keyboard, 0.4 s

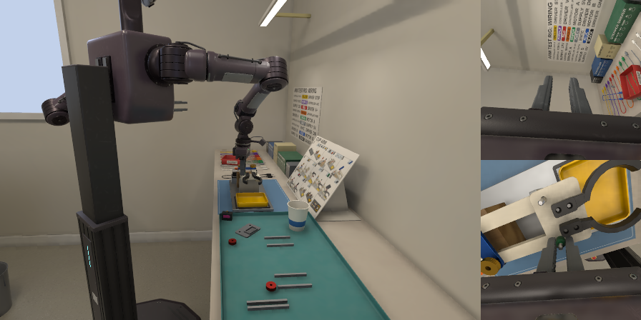R 17 362 1145, 0 100 0, -19 0 -98, 13. L -293 91 1432, 89 -1 46, 0 100 0, 24. Base. Camera 1349, 0 26 97, 100 -2 0

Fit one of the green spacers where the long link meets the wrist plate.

R> z13
